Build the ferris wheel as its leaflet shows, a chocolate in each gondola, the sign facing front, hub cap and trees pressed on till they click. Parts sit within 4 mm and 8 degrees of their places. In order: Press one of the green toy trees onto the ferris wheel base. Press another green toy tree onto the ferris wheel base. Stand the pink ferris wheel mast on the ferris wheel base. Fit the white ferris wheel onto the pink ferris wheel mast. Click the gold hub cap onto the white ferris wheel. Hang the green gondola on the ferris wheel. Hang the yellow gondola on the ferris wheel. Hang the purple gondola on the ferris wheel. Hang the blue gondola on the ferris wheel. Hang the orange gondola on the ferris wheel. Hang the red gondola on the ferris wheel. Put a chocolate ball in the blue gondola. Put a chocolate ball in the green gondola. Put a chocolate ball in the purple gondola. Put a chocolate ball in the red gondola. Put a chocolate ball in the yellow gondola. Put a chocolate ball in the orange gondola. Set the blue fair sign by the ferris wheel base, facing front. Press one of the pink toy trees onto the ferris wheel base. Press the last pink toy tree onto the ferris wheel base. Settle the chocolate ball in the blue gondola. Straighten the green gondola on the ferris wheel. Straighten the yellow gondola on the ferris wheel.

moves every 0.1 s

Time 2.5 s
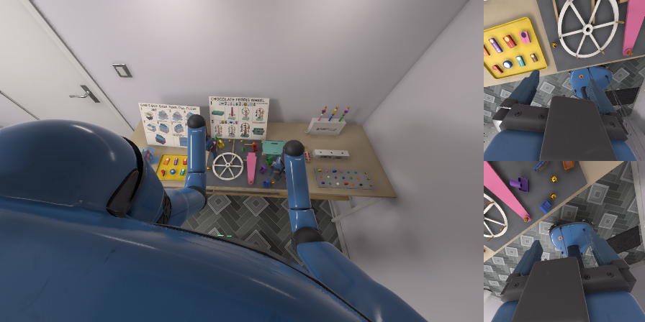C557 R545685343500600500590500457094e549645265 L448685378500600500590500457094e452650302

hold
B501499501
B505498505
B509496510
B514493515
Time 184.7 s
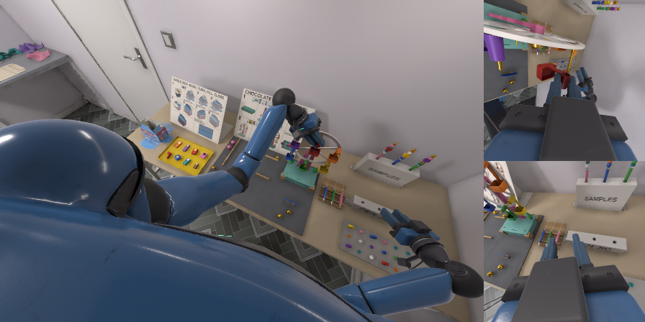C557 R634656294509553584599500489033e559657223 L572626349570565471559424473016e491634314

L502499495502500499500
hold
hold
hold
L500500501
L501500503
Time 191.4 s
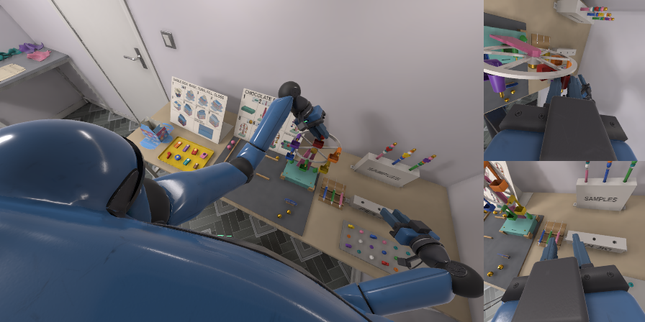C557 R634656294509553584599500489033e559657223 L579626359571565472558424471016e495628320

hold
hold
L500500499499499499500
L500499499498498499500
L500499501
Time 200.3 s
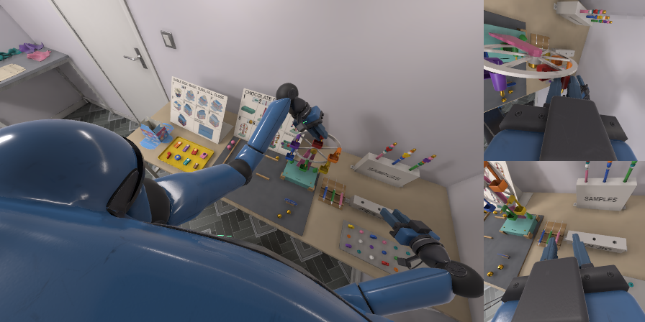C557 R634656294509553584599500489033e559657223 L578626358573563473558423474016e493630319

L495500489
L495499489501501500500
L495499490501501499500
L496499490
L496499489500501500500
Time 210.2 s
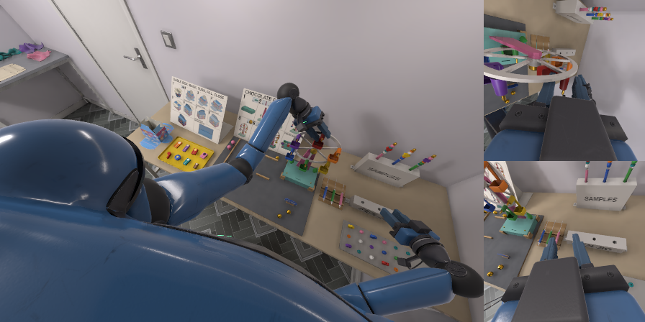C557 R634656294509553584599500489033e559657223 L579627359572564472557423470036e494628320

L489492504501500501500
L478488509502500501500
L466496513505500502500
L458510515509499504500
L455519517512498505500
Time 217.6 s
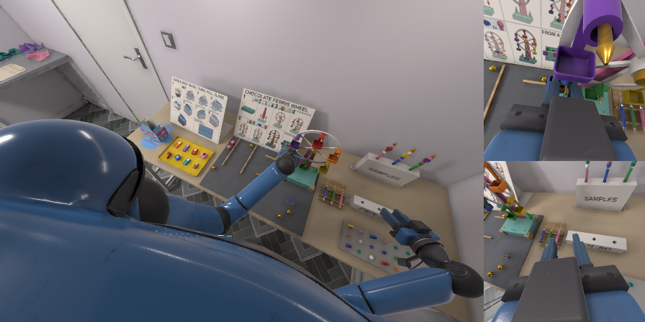C557 R634656294509553584599500489033e559657223 L559670371536562570589500454020e475653283

hold
hold
L500500500500500500516
hold
hold
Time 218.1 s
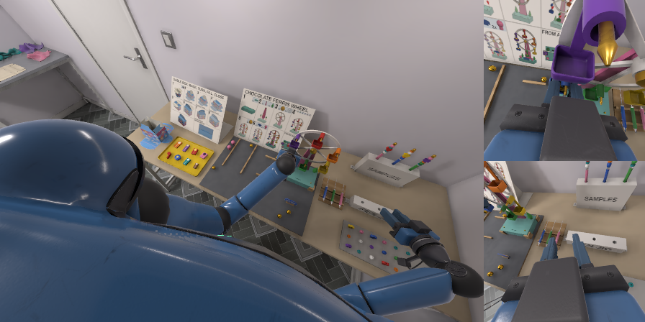C557 R634656294509553584599500489033e559657223 L559670371536562570589500454020e475653283

hold
hold
hold
hold
L500498501
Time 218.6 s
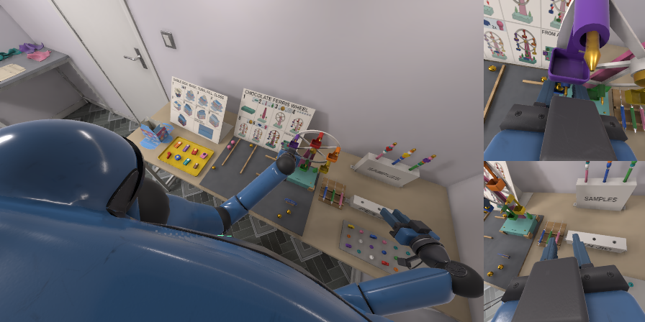C557 R634656294509553584599500489033e559657223 L559670371536562570589500454036e475653283

L499496499
L495494489
L489494477
L480497475499502501500
L473502481497505503500
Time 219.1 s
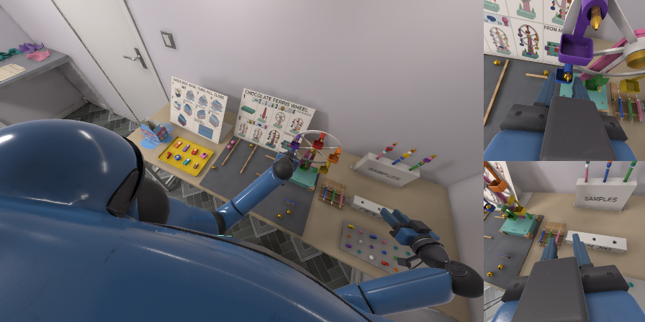C557 R634657294509553584599500489033e559657223 L554668364537562569588500453036e470655279

L465512497495510505500
L461521514494514506500
L466524527493514506500
L477524534494513505500
L498524536496510502500
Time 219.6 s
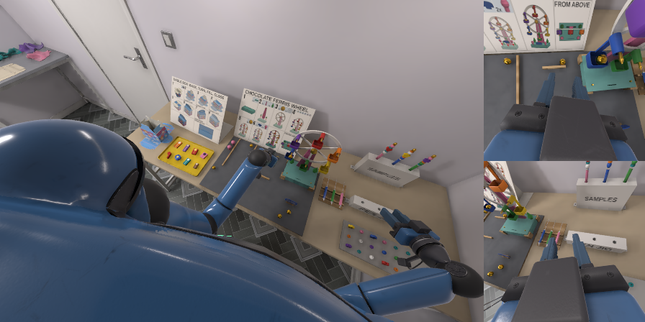C557 R634656294509553584599500489033e559657223 L537678372544573552574502433036e464656280

L518524535497506501500
L532521531499504500500
L539518526500503500500
L530520516
L515523507500500500500
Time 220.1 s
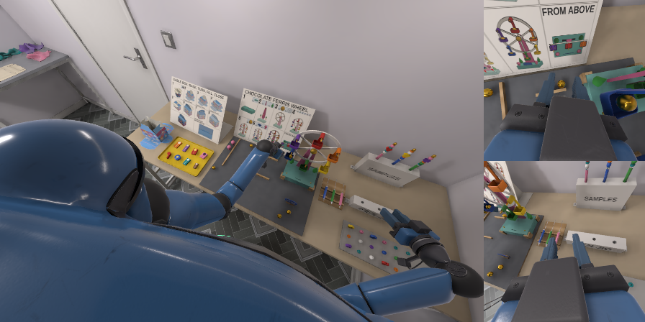C558 R634657294509553584599500489033e558657223 L551691388548575546569501427036e475649296

L505516502
hold
hold
hold
L501508500
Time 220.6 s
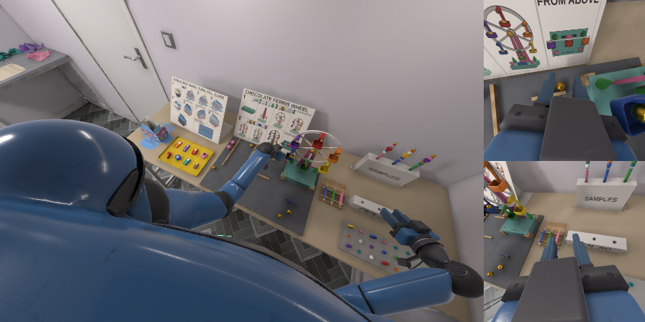C557 R634656294509553584599500489033e559657223 L552695388548575546569500428036e476649297

L501516501
L500515502
L498512502
L498510501
L499509500
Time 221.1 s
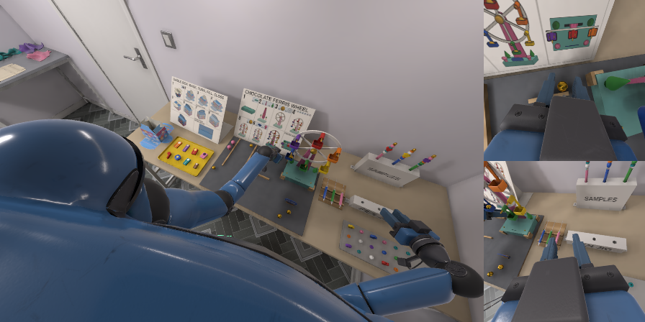C557 R634656294509553584599500489033e559657223 L552703389548575546569500428036e476648298

hold
L500501499
hold
hold
L500500500500500500480
hold
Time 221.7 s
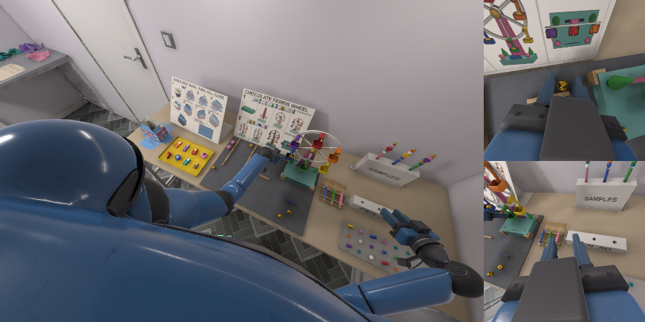C557 R634656294509553584599500489033e559657223 L552704389548575546569500428036e477648298

hold
hold
hold
hold
L499498500500500500495
L499494500
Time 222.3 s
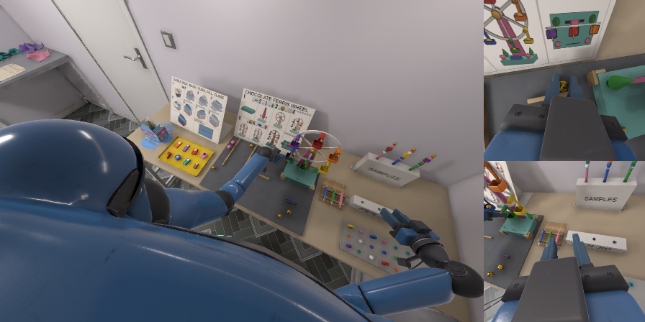C557 R634656294509553584599500489033e559657223 L552703389548575546569500428020e476648298

L499489500
L498482500
L498478500
L499486499
L500496499
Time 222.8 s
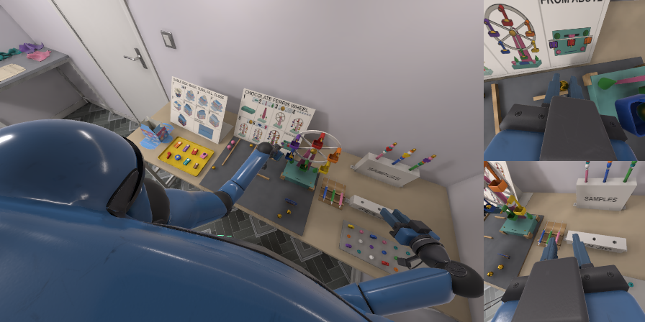C557 R634656294509553584599500489033e559657223 L551695389548575546569500428020e476649297

hold
hold
L489489484501494501500
L479479468503488501500
L484480462506485499500
L496485462507486497500
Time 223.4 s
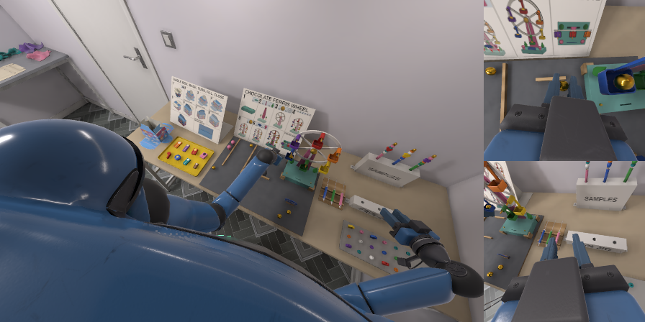C558 R634656294509553584599500489033e559657223 L545689378540572556579504439020e469654285

L512486463506490495500
L527486463504493495500
L534488464503495496500
L537489466503497496500
L539490469503497497500
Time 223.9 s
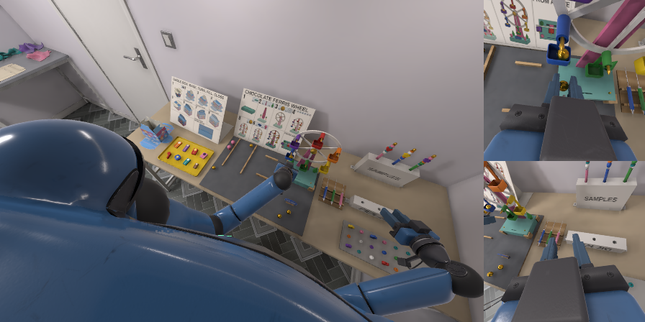C558 R634657294509553584599500489033e559657223 L559682357537564567587501450020e469655276

L538492473502497497500
L530496490
L521501507500500499500
L511501510
hold
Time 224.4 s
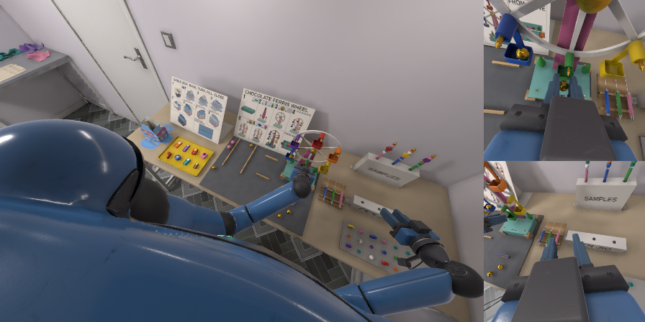C557 R634657294509553584599500489033e558657223 L574680353537561570588500453020e479652279

hold
hold
hold
L500500500
L503501505
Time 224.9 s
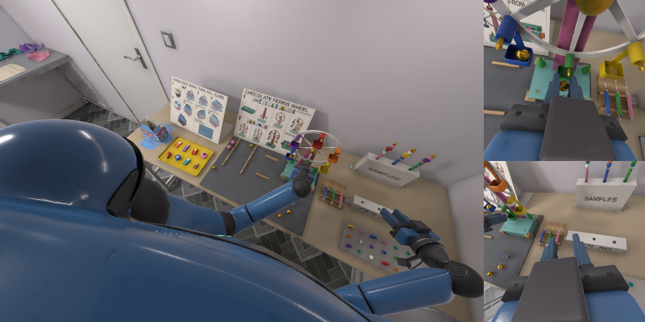C557 R634656294509553584599500489033e559657223 L574680354537561570588500453020e480652279

L507502513
L509502517
L508501515
L506503511
L504505506
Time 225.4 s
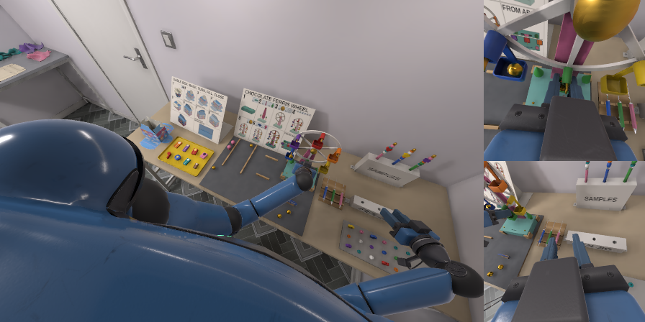C557 R634656294509553584599500489033e559657223 L578681361537561570588500453020e485650283

L502504502
L500501501
hold
L500500500
hold
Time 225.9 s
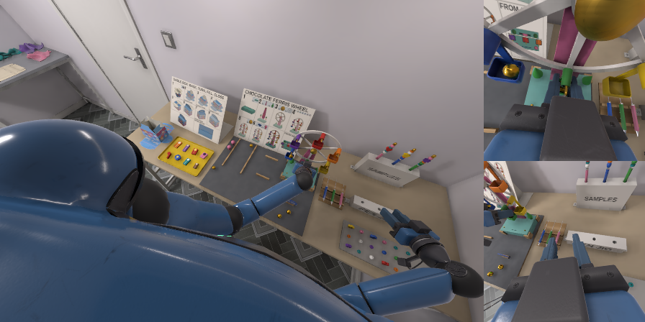C557 R634656294509553584599500489033e559657223 L578683362537561570588500453020e485650284

L500500500500500500516
hold
hold
hold
hold
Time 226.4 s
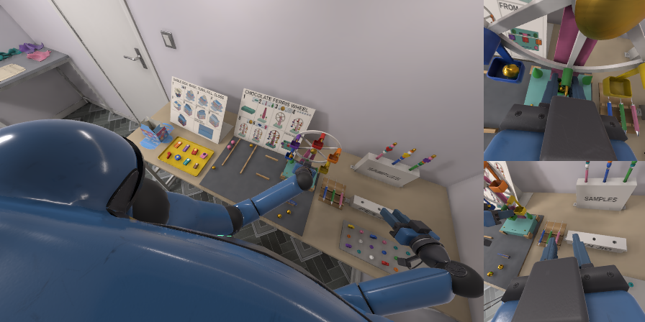C557 R634656294509553584599500489033e559657223 L578683362537561570588500453033e485650284

hold
L500498499
L500497499
L497496493
L492494483
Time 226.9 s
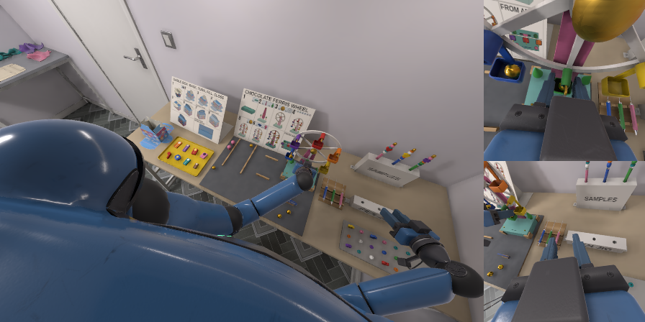C557 R634656294509553584599500489033e559657223 L578682360537561570588500453036e485650283

L488494475
L487495472500502500500
L486498470500506501500
L485504466499511501500
L485508463499514501500
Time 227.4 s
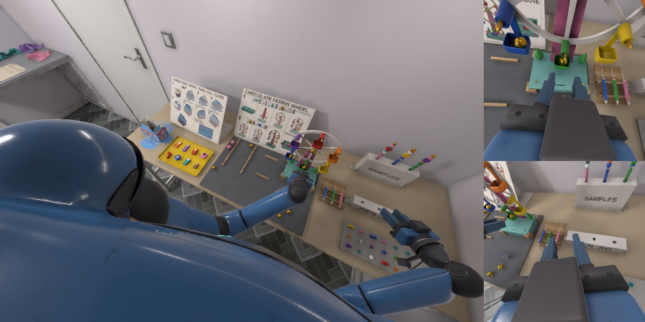C557 R634656294509553584599500489033e559657223 L570680344543562565583500445036e472655275

L486508464499516502500
L487507465498517502500
L487507465498517502500
L487507465498516502500
L488507465498516501500
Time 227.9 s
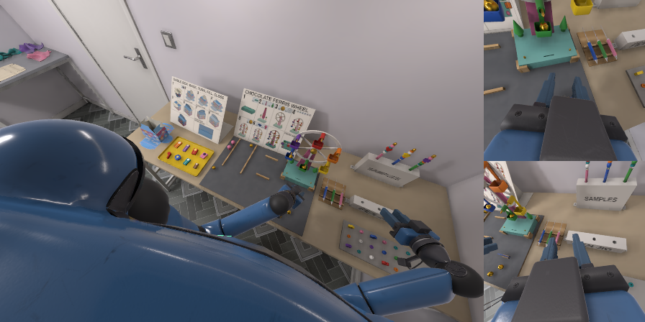C557 R634656294509553584599500489033e559657223 L563684324559566547562501422036e455657267

L487509465498517501500
L486512465498517502500
L488516472499513502500
L494521484499507501500
L498519493499503500500
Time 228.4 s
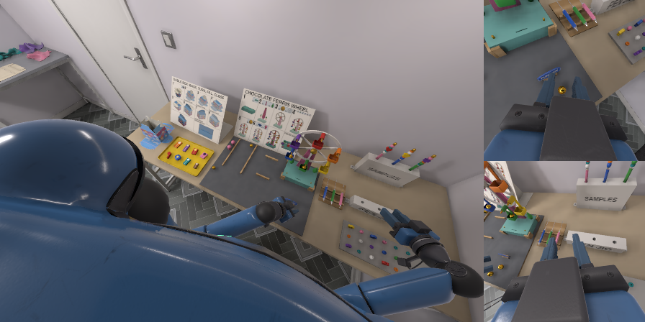C557 R634656294509553584599500489033e559657223 L557692308567568529540500409036e443656263

L499509498
hold
L500500500
hold
L500504500
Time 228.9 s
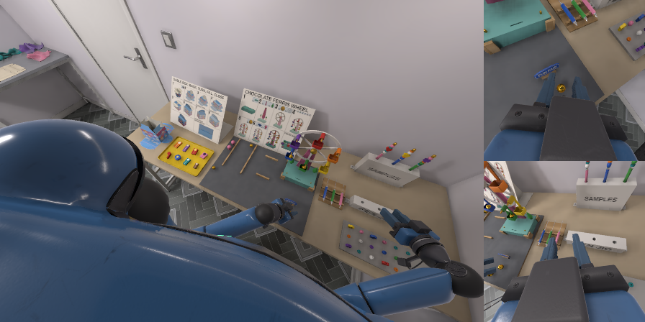C557 R634656294509553584599500489033e559657223 L557695307567568529540499408036e442656263

L500512500
L501515501
L501513501
L500511501
L499510500
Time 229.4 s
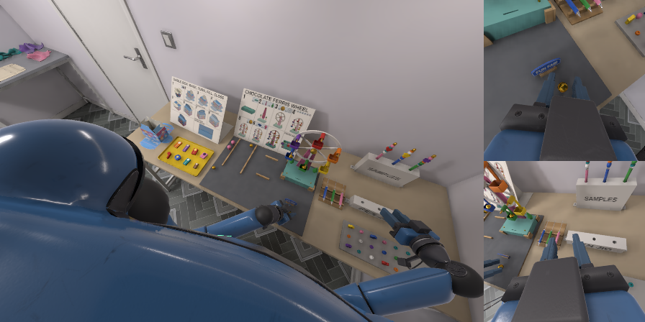C557 R634656294509553584599500489033e559657223 L557702308567568529540499408036e443656263

L500507500
L500503500
hold
hold
L500500500500500500481
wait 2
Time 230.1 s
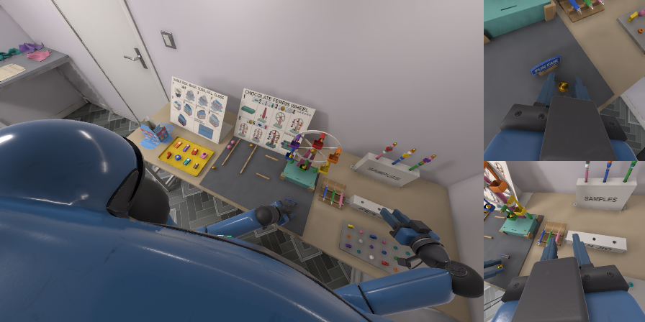C557 R634656294509553584599500489033e559657223 L557704308567568529540499408032e443656263

hold
hold
L500500500500500500494
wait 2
L499497500
L499492499
L499485499
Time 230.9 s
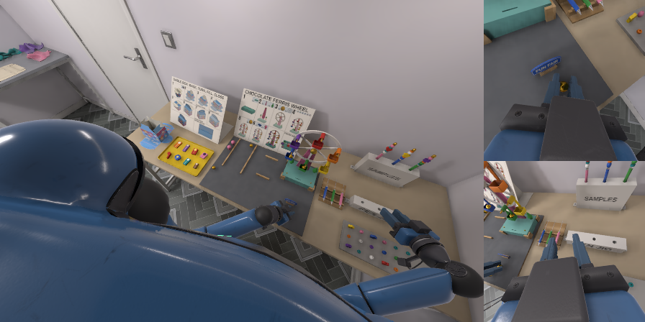C557 R634656294509553584599500489033e559657223 L557702308567568529540499408020e442656263

L500478500
L501480500
hold
hold
hold
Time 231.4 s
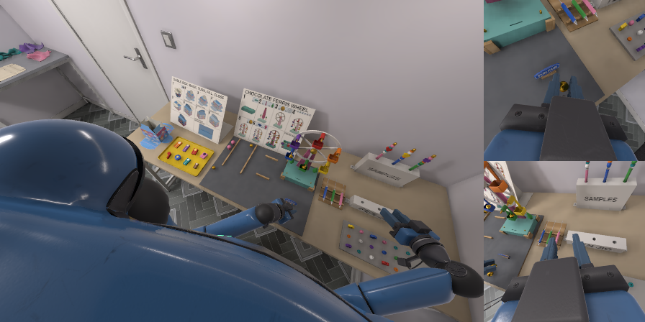C557 R634656294509553584599500489033e559657223 L557695307567568529540499408020e442656263

L500499500
L499490509501497500500
L498473523502490499500
L497462533502486498500
L496461537502485498500
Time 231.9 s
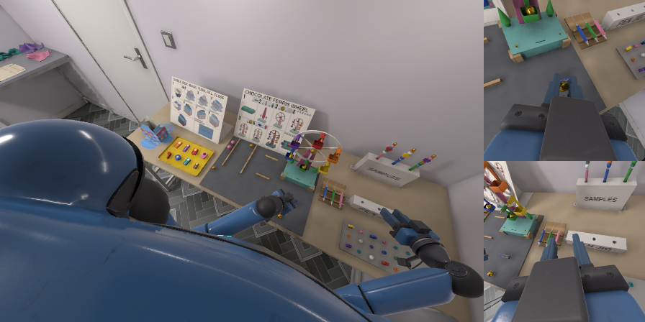C557 R634656294509553584599500489033e559657223 L556683318563566540553501415020e445656264

L496461538503485498500
L497461537503485497500
L498461538502484497500
L498460539502484498500
L498460539503485498500
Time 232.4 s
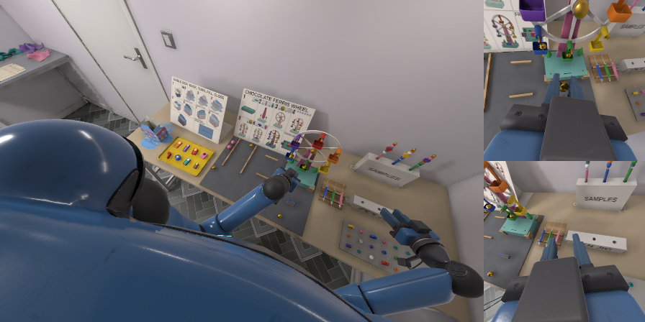C557 R634656294509553584599500489033e559657223 L554661340552561560575501434020e457657269

L497462539503485498500
L496464538502485498500
L496465537502486498500
L500473534502489498500
L505487529501494499500
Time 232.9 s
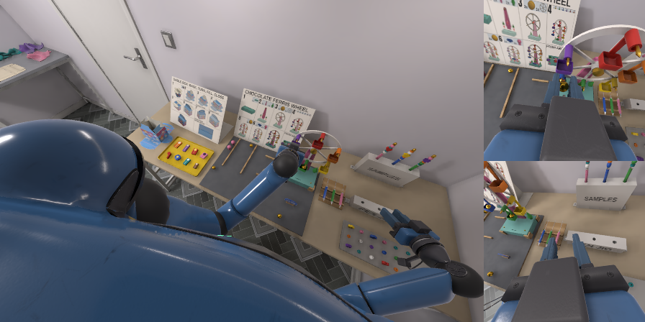C557 R634656294509553584599500489033e559657223 L553644360537557573589500454020e474654280

L507496520501498500500
L504499509
hold
L499499499
hold
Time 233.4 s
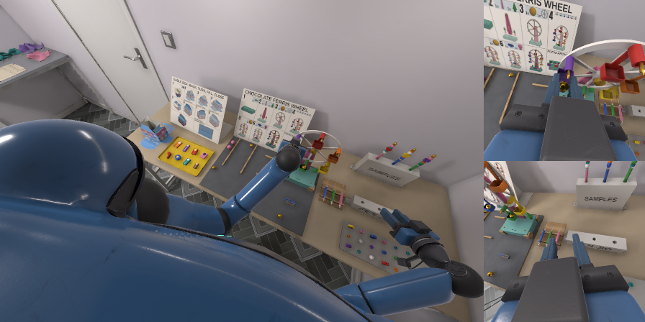C557 R634656294509553584599500489033e559657223 L555643364537557574589500455020e477653283

hold
L505502508
L509504515
L509503516
L507502513
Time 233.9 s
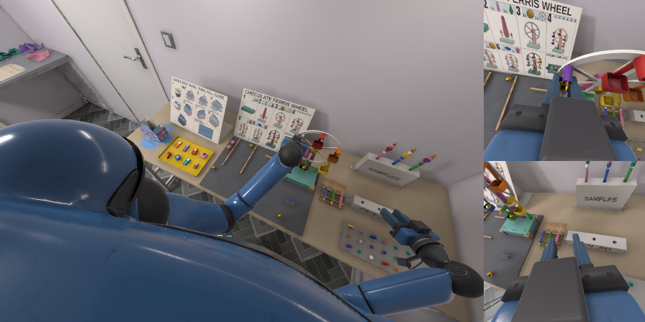C557 R634656294509553584599500489033e559657223 L558645370537557574589500455020e479651285

L504502507
L503503503
hold
hold
L500500500
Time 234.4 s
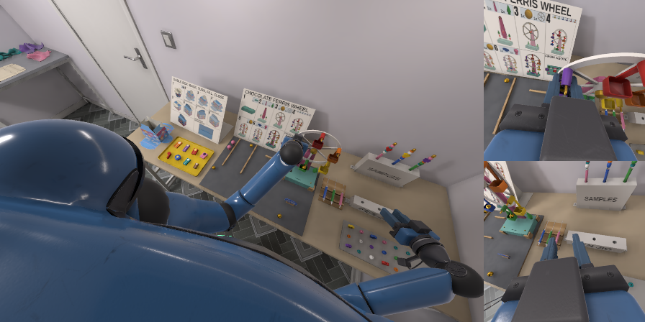C557 R634656294509553584599500489033e559657223 L559646371537557574589500455020e481651287

hold
L500500500500500500516
hold
hold
hold
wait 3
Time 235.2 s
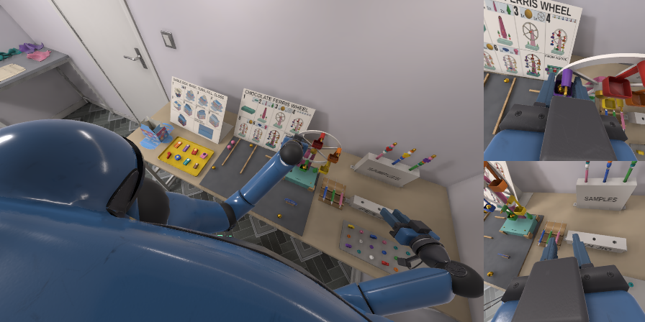C557 R634656294509553584599500489033e559657223 L559646371537557574589500455036e481651287

L500498499
L499495497
L494493487
L488494476
L487497468500502500500
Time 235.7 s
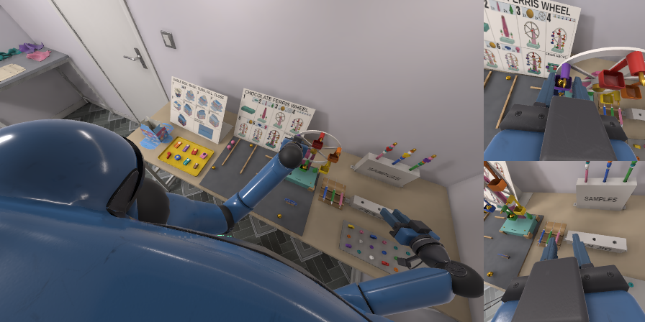C558 R634657294509553584599500489033e559657223 L556643365537557574589500455036e478652284

L488502464499505501500
L490515462498510503500
L494528461497515504500
L496534461497517504500
L496534460497518504500
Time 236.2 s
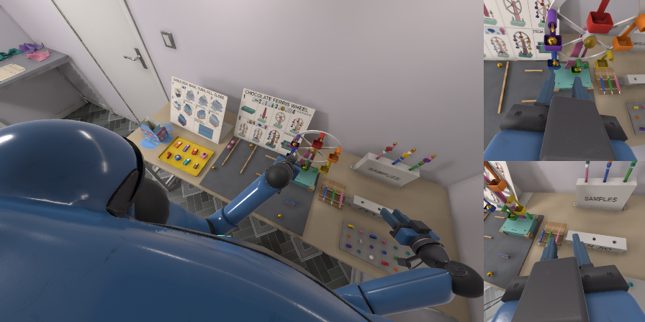C557 R634656294509553584599500489033e559657223 L552654344549562562577503437036e463656272

L495534460497518503500
L494534461497517503500
L493533460496518504500
L493531460496518504500
L492531460497518504500
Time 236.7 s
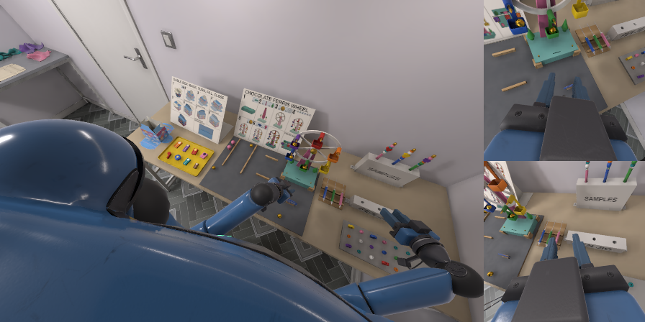C557 R634656294509553584599500489033e559657223 L549672322561569539551503414036e446657263

L492531460497518504500
L493532462497517504500
L493533465497515503500
L495532477498510502500
L497529490499505501500
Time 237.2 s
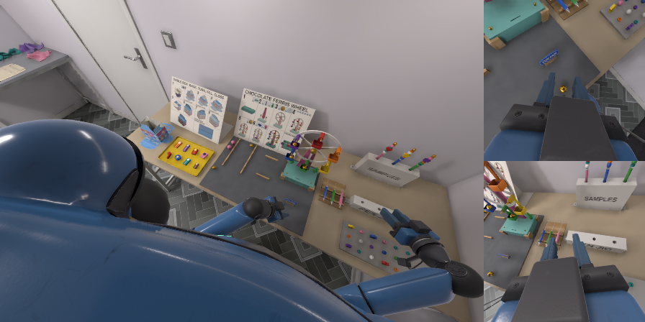C557 R634656294509553584599500489033e559657223 L545690303565574517525501403036e435655258

L499516498499502501500
L499505500
hold
hold
L500508501
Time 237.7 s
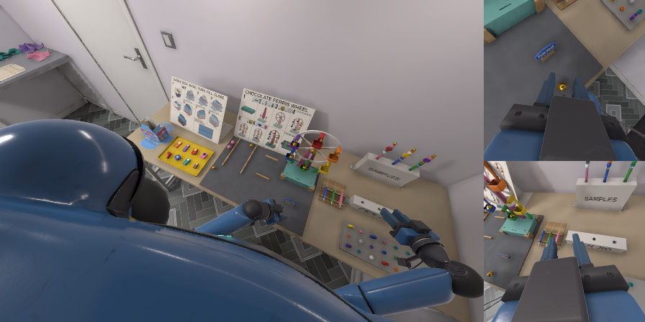C557 R634656294509553584599500489033e559657223 L545695302565575516523500403036e435655258

L500516502
L500515501
L500512500
L500511499
L500509499
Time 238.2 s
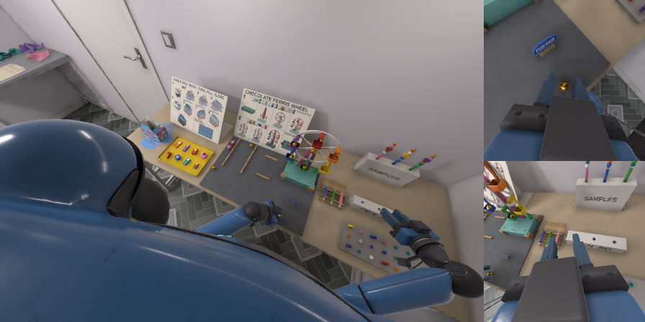C557 R634656294509553584599500489033e559657223 L545702303565575516523500403036e435655258

hold
L500501500
hold
hold
L500500500500500500480
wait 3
